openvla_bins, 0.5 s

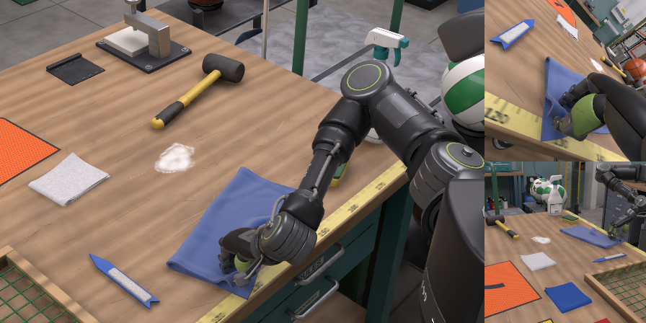R -13 201 1308, -7 75 66, -56 -58 59, 26, tips 17 31 112, 24 69 114, 6 76 114, -11 71 111, -27 71 99. Camera 977, 2 -79 -61

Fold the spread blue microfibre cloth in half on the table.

127 126 130 130 127 129 43 128 131 128 128 125 128 128 124 128 128 124 128 128 125 128
